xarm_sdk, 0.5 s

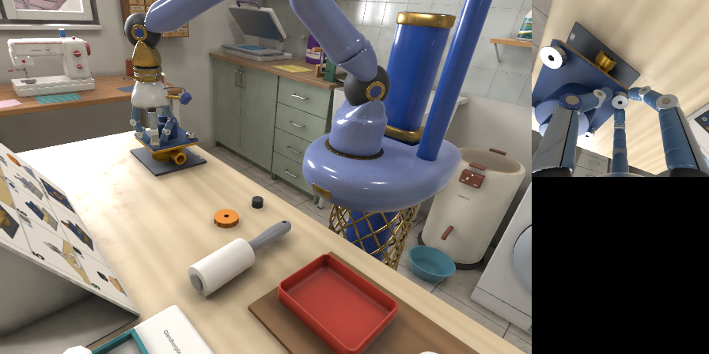R 499 -298 86, 0 0 -100, 99 12 0, 28, tips 0 -22 147, 19 11 147, -20 10 146. Base. Camera 801 448 410, -60 -64 -48, -75 65 6
arm.set_servo_cartesian([499.5, -297.5, 86.2, -179.9, -0.1, 97.1])
arm.set_gripper_position(170)
arm.move_thumb(0.0, -21.9, 146.9)
arm.move_index(18.9, 11.0, 147.1)
arm.move_middle(-20.5, 10.2, 146.3)
base.move(0.0, 0.0, 0.0)

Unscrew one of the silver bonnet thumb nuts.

arm.set_servo_cartesian([499.5, -297.5, 86.9, -179.9, -0.1, 80.9])
arm.set_gripper_position(190)
arm.move_thumb(0.0, -23.9, 146.9)
arm.move_index(21.1, 12.1, 146.7)
arm.move_middle(-20.6, 11.6, 146.4)
base.move(0.0, 0.1, 0.0)
